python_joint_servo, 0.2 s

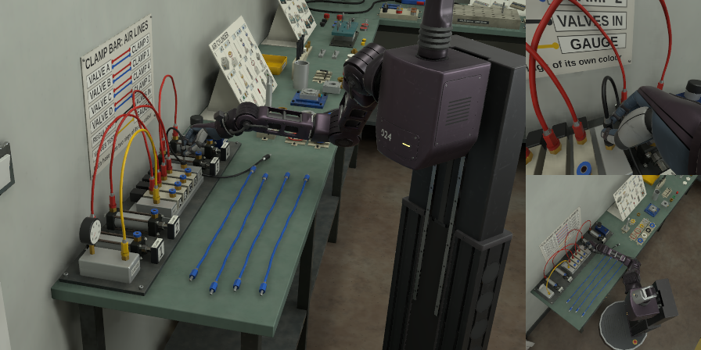R joints -28 32 48 99 -154 41 -107, 314 -602 103, 69 -1 -72, 7 -99 8, 1, tips 14 31 104, 13 52 105, 6 38 52, -9 36 47, -17 32 45. Torso joints 770. Base. Camera 1131 990 924, -50 -74 -45, -84 55 3
arm.servo_j([-0.490, 0.558, 0.834, 1.721, -2.689, 0.724, -1.874])
arm.gripper.move(0.001)
arm.move_thumb(0.014, 0.031, 0.104)
arm.move_index(0.013, 0.052, 0.105)
arm.move_middle(0.006, 0.038, 0.052)
arm.move_ring(-0.009, 0.036, 0.047)
arm.move_little(-0.017, 0.032, 0.045)
torso.move(0.770)
base.move(0.000, 0.000, 0.000)

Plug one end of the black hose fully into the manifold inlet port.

arm.servo_j([-0.486, 0.553, 0.826, 1.705, -2.692, 0.707, -1.878])
arm.gripper.move(0.000)
arm.move_thumb(0.013, 0.048, 0.097)
arm.move_index(0.016, 0.034, 0.098)
arm.move_middle(0.006, 0.037, 0.053)
arm.move_little(-0.016, 0.032, 0.045)
